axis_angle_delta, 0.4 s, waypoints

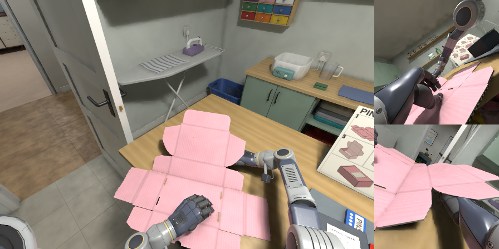R 618 -43 834, 4 39 -92, 31 87 38, 30, tips 55 104 75, 27 143 96, 4 153 102, -17 145 98, -40 123 85. L 385 16 874, 59 -53 -62, -46 41 -79, 11, tips 16 -35 124, 21 -61 125, 4 -61 125, -12 -61 121, -27 -63 109. Base. Head 14 40. Camera 114 21 1489, 74 18 -65, 24 -97 0

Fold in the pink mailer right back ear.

right position: 0.0 0.0 0.0; gripper: 3.0; thumb: -0.1 0.1 0.0; index: 0.0 0.0 0.0; middle: 0.0 0.0 -0.1; ring: 0.0 0.0 0.0; little: 0.0 0.0 0.0
left position: 0.0 -0.2 -0.8; rotation: 0.28 0.89 -0.37 0.4; gripper: 2.5; thumb: 0.2 1.4 0.3; index: 0.0 0.0 0.0; middle: 0.0 0.0 0.0; ring: 0.0 0.0 0.0; little: 0.0 -0.1 0.0
base: 0.0 0.0 0.0
